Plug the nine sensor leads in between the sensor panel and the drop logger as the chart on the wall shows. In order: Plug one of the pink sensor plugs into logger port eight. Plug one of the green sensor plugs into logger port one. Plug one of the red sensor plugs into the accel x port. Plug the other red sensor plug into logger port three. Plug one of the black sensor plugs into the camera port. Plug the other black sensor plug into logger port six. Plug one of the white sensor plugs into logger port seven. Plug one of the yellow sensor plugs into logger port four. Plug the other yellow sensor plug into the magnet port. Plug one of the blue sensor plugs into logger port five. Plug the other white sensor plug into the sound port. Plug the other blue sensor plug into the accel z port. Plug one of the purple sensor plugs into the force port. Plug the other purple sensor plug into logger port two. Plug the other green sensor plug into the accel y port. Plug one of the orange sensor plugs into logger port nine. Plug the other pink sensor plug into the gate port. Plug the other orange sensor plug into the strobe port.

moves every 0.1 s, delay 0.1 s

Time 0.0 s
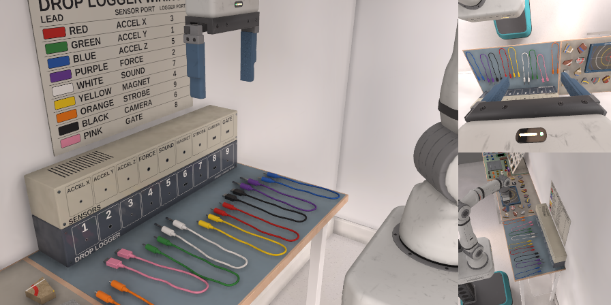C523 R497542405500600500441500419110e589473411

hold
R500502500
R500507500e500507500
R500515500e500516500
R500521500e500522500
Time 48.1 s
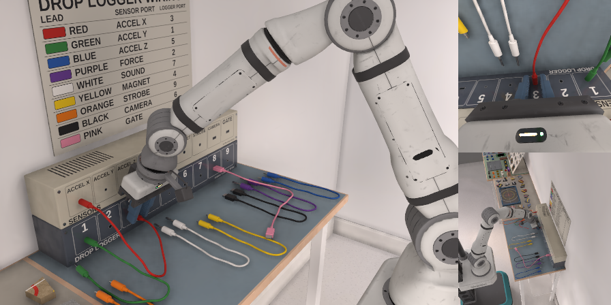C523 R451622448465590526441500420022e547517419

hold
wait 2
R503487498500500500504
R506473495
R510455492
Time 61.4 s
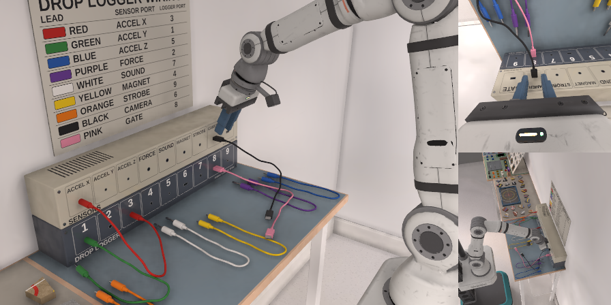C523 R498591503464590525443500418027e581507424

R513494483500478500500
R512509481499470500500
R512517478500464500500
R512521476500461500500
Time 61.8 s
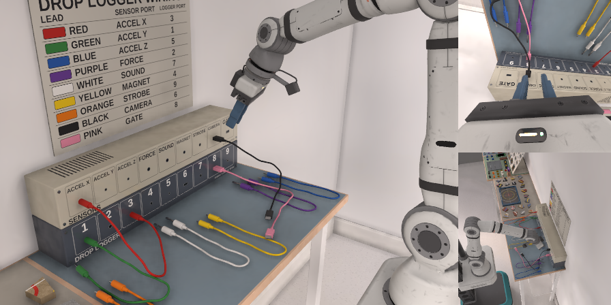C523 R504589495458590511474500403027e585507422

R513522475500461499500
R513522475500461499500
R514522476500460500500
R515522476500460500500
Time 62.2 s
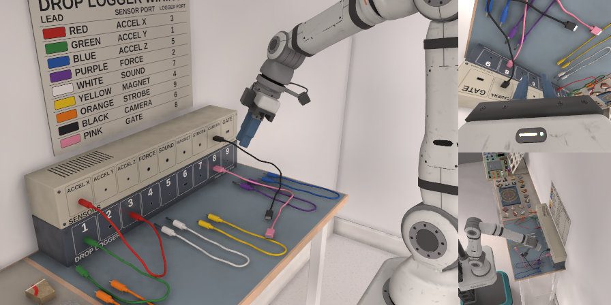C523 R509598485459590488529501404027e583507425

R516522477500461500500
R516522477500461499500
R516523477500461499500
R517525476500463500500
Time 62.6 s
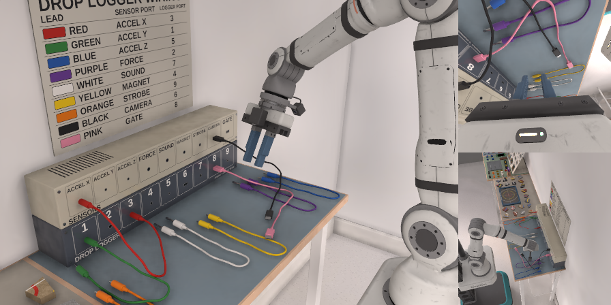C523 R514606477469590470571501429027e580508429

R519527475500468500500
R517524478500478500500
R513519483500487500500
R507510490500494500500
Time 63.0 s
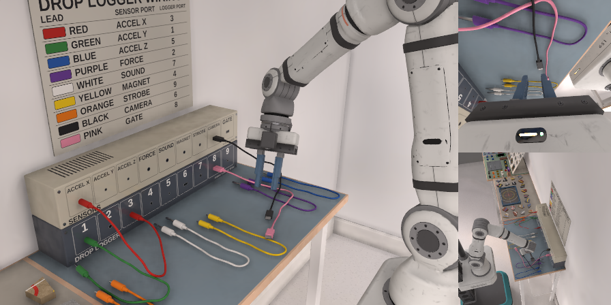C523 R521617467485591460594501467027e577509431

hold
R500500500
hold
R500501501
R498507500500498500500
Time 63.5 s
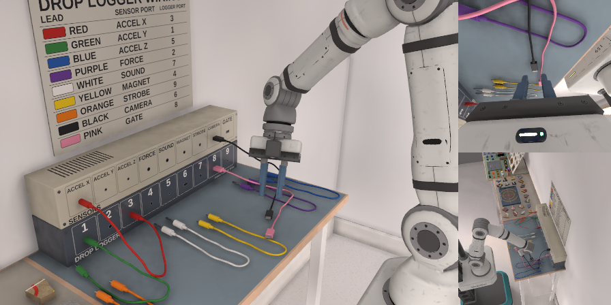C523 R523619465487591459596501472027e576509431

R497515500500497500500
R497520500500497500500
R499519500500498500500
R500517499
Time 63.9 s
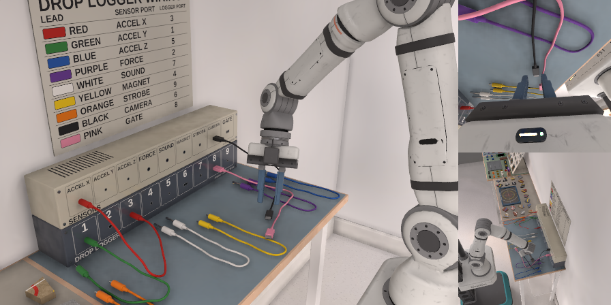C523 R522626465489590459597501475027e572511436

R500514499
R500508500
hold
R500503500501500500473
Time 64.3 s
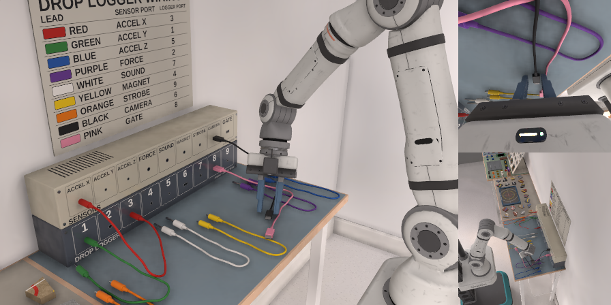C523 R522629464489590459597500476027e571512437

hold
hold
hold
hold
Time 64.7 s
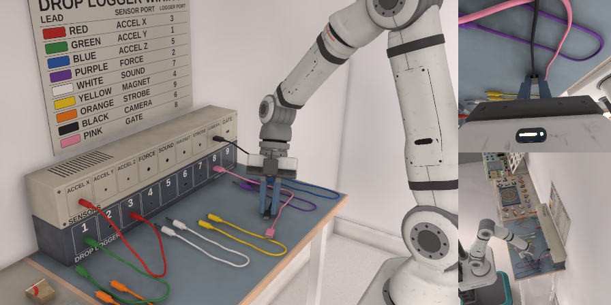C523 R522630465489591459597500476015e571512437

hold
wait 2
R497491500499504500500
R493481501500510500500
R488472502501519500500
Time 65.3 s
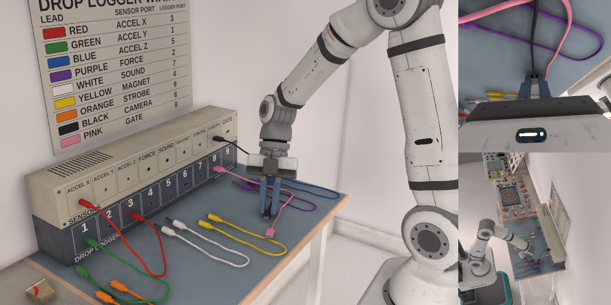C523 R521629464489591459597500474015e571512437

R484470502503527499500
R481477504504532497500
R481486505506535496500
R480493506506536494500
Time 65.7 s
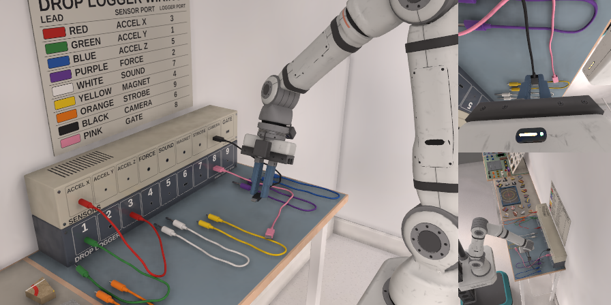C523 R516618466478592469582500443015e578508428

R481495505505537494500
R480496505503537495500
R480496505502537498500
R480495505500537502500
